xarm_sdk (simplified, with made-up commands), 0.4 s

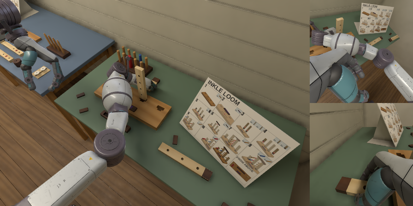R 990 147 801, 56 15 -82, 26 -97 0, 21, tips 21 29 153, 23 87 154, 9 54 86. L 498 129 1179, -56 -55 -62, -82 23 53, 37, tips 21 -29 153, 30 -86 154, 5 -87 154. Base. Camera 545 -456 1637, 36 46 -81, 76 -65 -3
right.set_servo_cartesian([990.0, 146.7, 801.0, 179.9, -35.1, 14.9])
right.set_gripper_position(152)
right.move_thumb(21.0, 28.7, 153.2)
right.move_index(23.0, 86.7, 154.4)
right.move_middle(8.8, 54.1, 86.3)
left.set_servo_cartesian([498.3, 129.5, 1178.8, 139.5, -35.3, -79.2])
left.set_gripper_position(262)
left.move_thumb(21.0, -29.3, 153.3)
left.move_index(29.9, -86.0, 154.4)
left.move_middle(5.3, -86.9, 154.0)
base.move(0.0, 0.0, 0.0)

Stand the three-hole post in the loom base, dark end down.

right.set_servo_cartesian([990.0, 146.7, 801.1, 179.9, -35.1, 14.9])
right.set_gripper_position(45)
right.move_thumb(23.3, 54.0, 147.0)
right.move_index(26.5, 61.4, 147.5)
right.move_middle(8.8, 54.0, 81.1)
left.set_gripper_position(312)
left.move_thumb(21.0, -19.3, 155.3)
left.move_index(27.9, -99.0, 157.4)
left.move_middle(6.3, -76.9, 149.0)
